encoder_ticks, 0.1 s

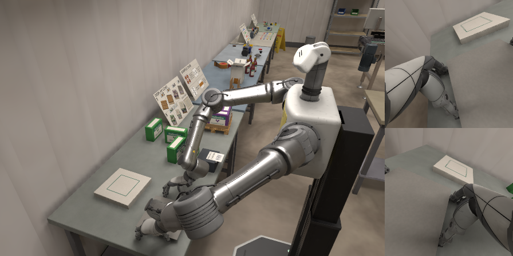R joints 86 5 -109 77 -135 57 -53, 561 147 23, 0 20 -98, 99 -13 -3, 104, tips 9 -10 133, 24 110 135, 7 113 136, -11 113 132. L joints 61 72 -98 98 -150 25 -85, 564 362 21, 0 -21 -98, -99 -11 3, 104, tips 9 11 133, 24 -112 135, 7 -113 136, -11 -113 131. Torso joints 833. Base. Camera 172 975 986, 29 -81 -51, -94 -34 0
3027,2109,809,2924,512,2699,1447,104,9,-10,133,24,110,135,7,113,136,-11,113,132,2741,2870,929,3165,342,2334,1081,104,9,11,133,24,-112,135,7,-113,136,-11,-113,131,833,0,0,2048

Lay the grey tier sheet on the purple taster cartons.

3027,2108,810,2923,512,2700,1449,104,10,-6,134,25,111,135,7,111,136,-11,112,132,2738,2870,932,3168,340,2337,1084,102,10,6,134,25,-109,136,7,-111,136,-11,-111,131,833,0,0,2048
